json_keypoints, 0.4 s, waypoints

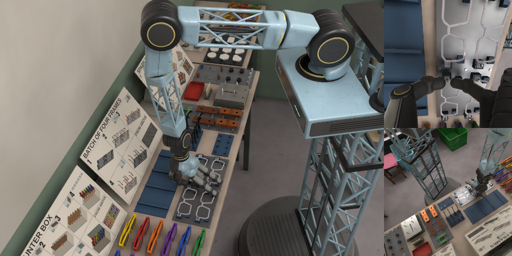R 524 -3 35, -9 3 -100, -92 38 10, 9, tips 0 -17 158, 30 123 158, 0 15 160, -30 119 162. Camera 532 1026 1390, -3 -71 -71, -99 11 -7
{"arm": {"points": [534.5, -7.1, 154.9, 537.0, -8.4, 34.1, 510.6, 2.5, 36.8], "thumb": [0.0, -17.3, 157.5], "index": [30.3, 123.3, 158.3], "middle": [0.0, 14.8, 159.8], "ring": [-30.3, 118.5, 162.5]}}

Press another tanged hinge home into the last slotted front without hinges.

{"arm": {"points": [535.4, -6.4, 158.7, 538.0, -7.7, 37.9, 511.3, 3.2, 40.6], "thumb": [0.0, -17.5, 157.3], "index": [30.3, 124.9, 156.8], "middle": [0.0, 14.9, 159.8], "ring": [-30.3, 124.2, 157.5]}}
